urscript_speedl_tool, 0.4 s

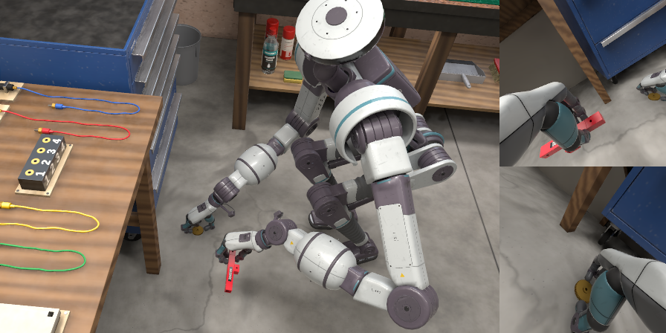R -102 1734 1278, -4 100 0, -96 -4 -28, 29, tips 24 24 133, 24 92 135, 9 54 93. L 40 1457 967, -17 99 2, 98 17 -4, 16, tips 22 -39 153, 31 -75 154, 5 -76 154. Base. Camera 1734, 5 72 70, 100 -7 0

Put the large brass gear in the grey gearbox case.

speedl(in_tool([0.000, 0.000, 0.000, 0.01, 0.02, 0.00]), a=5) # right
rq_move(239) # right
set_thumb([0.000, 0.022, -0.005]) # right
set_index([0.004, -0.025, -0.007]) # right
set_middle([0.000, 0.000, -0.006]) # right
speedl(in_tool([0.000, 0.000, 0.000, 0.00, 0.00, 0.00]), a=5) # left
rq_move(252) # left
set_thumb([0.000, 0.000, 0.000]) # left
set_index([0.000, 0.000, 0.000]) # left
set_middle([0.000, 0.000, 0.000]) # left
set_base([0.000, 0.000, 0.000])
